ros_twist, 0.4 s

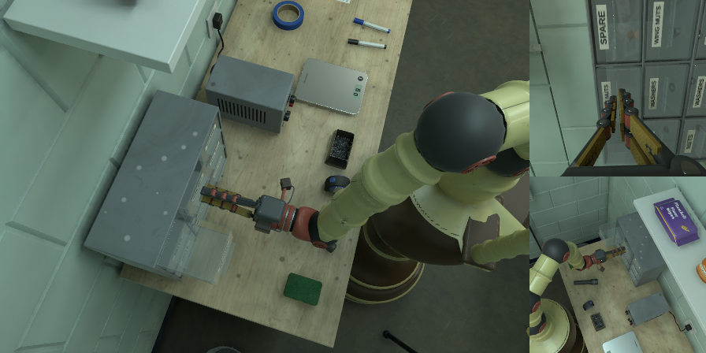R 630 260 251, 100 -1 0, 0 0 -100, 2. Camera 444 487 1114, 8 -33 -94, -95 -30 2

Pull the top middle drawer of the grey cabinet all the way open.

twist: {linear: {x: -0.175, y: -0.001, z: 0.002}, angular: {x: 0.00, y: 0.00, z: 0.00}}
gripper: {position: 0.000}
